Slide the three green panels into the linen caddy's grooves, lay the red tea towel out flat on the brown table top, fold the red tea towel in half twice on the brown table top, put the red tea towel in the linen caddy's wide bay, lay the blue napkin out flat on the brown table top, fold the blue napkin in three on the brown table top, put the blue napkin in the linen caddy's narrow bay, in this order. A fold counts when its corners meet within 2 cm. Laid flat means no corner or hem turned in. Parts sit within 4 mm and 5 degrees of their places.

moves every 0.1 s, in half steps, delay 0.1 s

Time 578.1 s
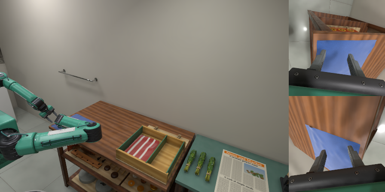C524 R366710542510578562473562427059e434649455 L311709573534588531545455577060e211620579

R463506454501522502503e488510536 L478508448519500489503
R471520461504518500500 L483522461519500489500e515534514
R479532471507512496500 L490532474521500488500e519556521
R487540482510506494500 L496538484519500489500e514578524
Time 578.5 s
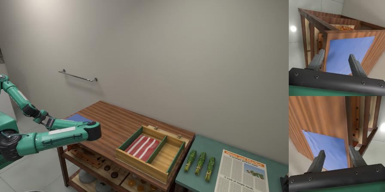C524 R359713534519576562462564433062e432652461 L307712564542580544541441569063e211626581

R495544491509502495503 L496542493516500491500e504590519
R498528497507500496500 L499528498511500491500
R498518497505500497500 L498518497508500493505
L498508497
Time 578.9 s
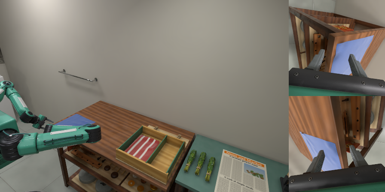C524 R358720532523572566463569438065e430660465 L306720563547572552536431563064e213641585

L500502496502500499497
hold
L499498498
hold
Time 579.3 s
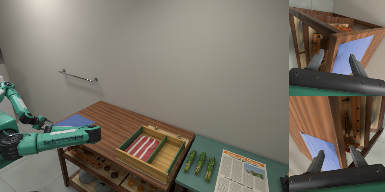C524 R358721532523571566463569438065e430661465 L306720562547571553536430562065e214643585

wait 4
R501500497 L500500500
hold
hold
hold
R498500501 L500500500
R499502503 L501502502
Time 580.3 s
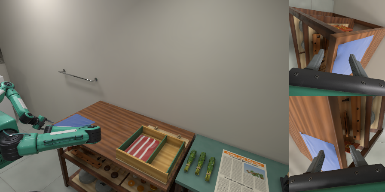C524 R358721532523571566463569438065e430661464 L306721563547571553536430562065e214643585

R498508505 L499508503
R499512507 L500512504
R500514509 L499516507
R499514510 L500518509e491524500
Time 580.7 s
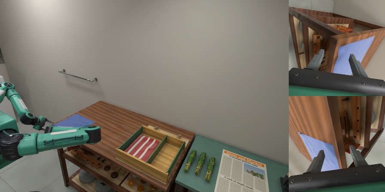C524 R358723534523571566463569438065e430662465 L306723564547571553536430562065e213645585

R499516510 L499518507e487532501
R499518510 L499518507e488530500
R498516505 L499516503
R500516500 L499516498
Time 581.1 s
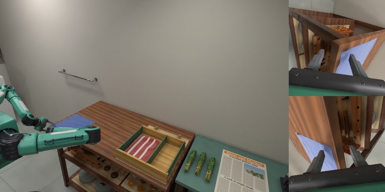C524 R358728536523571566463569438065e429665467 L306728566547571552536430562065e211651585

R502508499 L499508498
R499506498 L499506498
hold
hold
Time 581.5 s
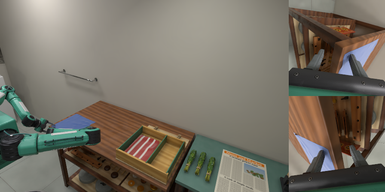C524 R358729536523571567464570439066e429666467 L306729566547571553536430562065e211652585

L499500498
R497504495 L498500497
R495504491 L496500493
R494504490 L494502490
R492504486 L493500488
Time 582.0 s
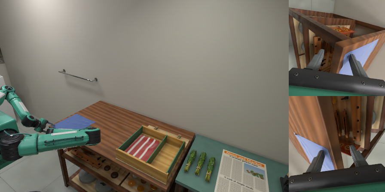C524 R358729536523570567464570439066e429667467 L306729565547570553536430562065e211652585

R491504484 L492500486
R493504483 L492500486
R493504483 L492500486
R492504482 L492502486
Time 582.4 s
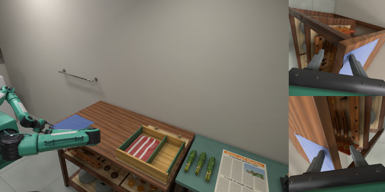C524 R356729533523570567464570439066e429667467 L305729563547570553536430562065e211653585

R491504484 L492502486
R492504486 L493502488
R492504486 L494502490
L495502491
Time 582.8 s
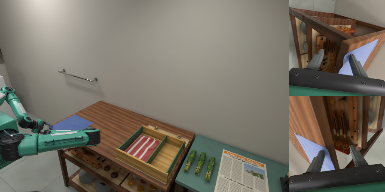C524 R355729531523570567464570439066e428669467 L303729560547570553535430562065e211655586

R498504492
R499504494
hold
hold
R501498497 L499496498
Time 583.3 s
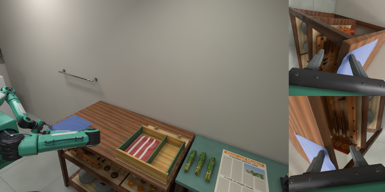C524 R354729530523570567464570439066e428669467 L303729560547570553535430561065e211655586

R502494499498500501491 L500492500498500501491
R501490502 L501488502
R501490502498500501490 L501488502500500500482
R503488505 L502488503
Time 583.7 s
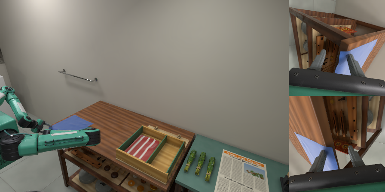C524 R355727530523571567464570439049e428668467 L303727560547571553536430562048e211654585

R503492505500500500491 L503490505500500500491
R503492505 L503490505
R503492505500500500491 L505492504500500500491
R505490504 L505492504
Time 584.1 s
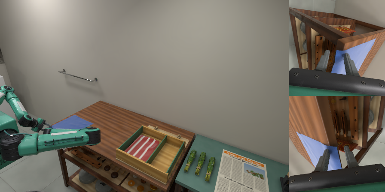C524 R355726532523571567464570438031e429667467 L304726561547571553536430562029e210652585

R504492502500500500490 L503492505500500500491
R502492503 L503490505
R503492505500500500490 L503490505500500500490
R503490505e502486499 L503490505
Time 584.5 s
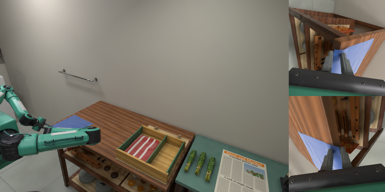C524 R356724533523571567464570438011e429665467 L305724563547571552536430562011e210651585

R503494505 L503494505
R502494503 L502496503
hold
R499498498
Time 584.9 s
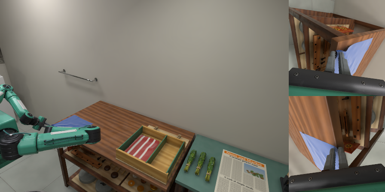C524 R357723534523571567464570438009e429663467 L305723564547571552536430562010e209649585

R499498498500500500491 L500500500500500500495
L500500500500500500495
hold
hold
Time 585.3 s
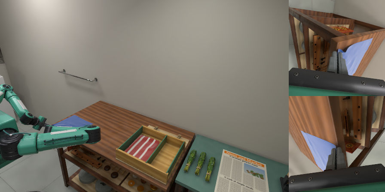C524 R357722534523570567464570439002e429663467 L305723564547571552536430562002e209649585

R498506497
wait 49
R498504497495500503500 L501496497498500501500
R498500497493500504500 L502492499497500502500
R501494497490500506500 L501486502494500506500
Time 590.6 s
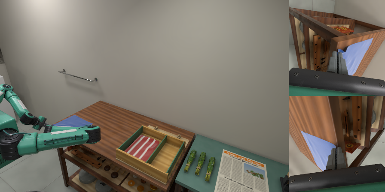C524 R357722534523571566464570438002e429663467 L305722564547572552536431563002e209649585

R503488501488500507500 L501482502491500508500
R505480504485500511500 L505474504484500509500e494456494
R507474508482500513500 L505470509481500511500
R509472511477500513500 L508468514477500513500
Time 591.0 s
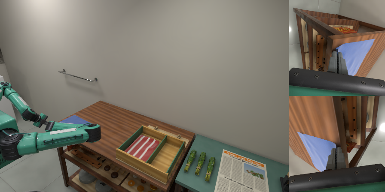C524 R358719535518579559460561431002e430659465 L306718565542579545540439569002e208643584

R511472515476500514500 L512470516476500514500
R510472517474500515500e502462495 L514470520474500515500e499478494
R512474521474500515500 L514472520475500517500e508462493
R512476521476500514500 L513472523476500514500
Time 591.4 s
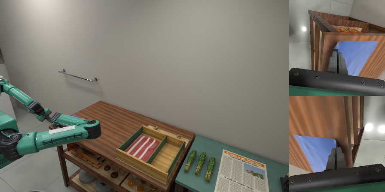C524 R360714538510590543454543422002e431651464 L308712569533590529545457578002e207635582

R514478520477500516500 L516472523476500514500
R515480522477500516500 L516478523476500514500
R516482523476500514500 L517482525477500516500
R515486526477500513500 L516486528477500516500
